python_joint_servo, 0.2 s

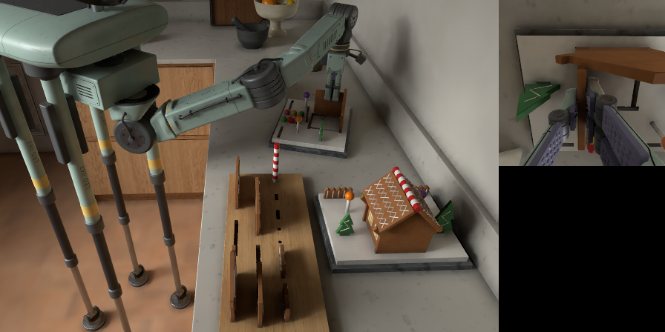R joints -22 112 -86 61 -73 104 69, 582 501 111, 0 0 -100, 29 -96 0, 8. Torso joints 619. Base. Camera 977 -648 682, -43 69 -59, 85 53 0
arm.servo_j([-0.385, 1.949, -1.503, 1.060, -1.266, 1.809, 1.200])
arm.gripper.move(0.008)
torso.move(0.619)
base.move(0.000, 0.000, 0.000)

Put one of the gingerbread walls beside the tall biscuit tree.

arm.servo_j([-0.384, 1.945, -1.506, 1.059, -1.269, 1.805, 1.196])
